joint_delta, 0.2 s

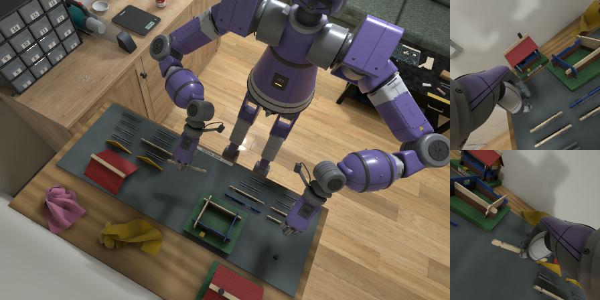R joints 35 50 -53 124 13 -74 63, 408 -165 87, 6 0 -100, 100 0 6, 0, tips 14 39 125, 23 51 126, 6 55 125, -10 42 57. L joints 63 65 -72 121 36 -62 61, 442 227 139, 1 0 -100, -100 6 -1, 14, tips 15 -32 124, 24 -61 125, 6 -62 125, -10 -41 66. Torso joints 522. Base. Camera 739 54 970, -46 -13 -88, -45 89 11

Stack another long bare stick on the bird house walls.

R560381479456484418480500t503516494i499496498m500494497r500501499 L485500501502473486541499t500500501i500500500m500501500r500500500
